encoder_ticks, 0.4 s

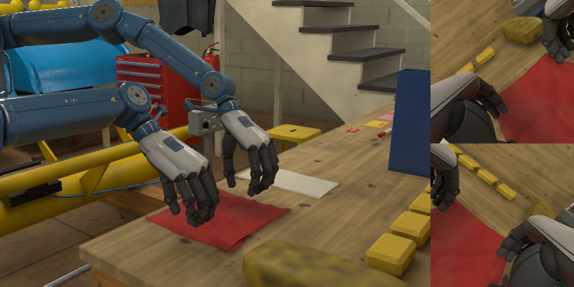R joints 60 68 -70 114 39 -79 87, 723 -442 916, 7 5 -100, 81 -59 2, 56, tips 21 28 177, 30 105 178, 6 105 178, -17 106 173, -39 109 155. L joints 100 -17 -144 44 -18 27 157, 871 -288 912, -3 -5 -100, -60 80 -2, 56, tips 21 -28 177, 30 -105 178, 6 -105 178, -18 -106 173, -39 -109 155. Torso joints 380. Camera 681 -1382 1345, 10 96 -28, 99 -11 -1
2735,2819,1255,3347,2491,1153,3035,56,21,28,177,30,105,178,6,105,178,-17,106,173,-39,109,155,3190,1851,413,2551,1844,2353,3830,56,21,-28,177,30,-105,178,6,-105,178,-18,-106,173,-39,-109,155,380

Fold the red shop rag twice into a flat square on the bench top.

2709,2811,1243,3333,2462,1179,3052,56,22,28,177,30,105,178,6,106,178,-17,106,173,-39,109,155,3143,1858,447,2527,1766,2350,3853,56,21,-27,177,30,-105,178,6,-106,178,-18,-107,173,-39,-109,155,383
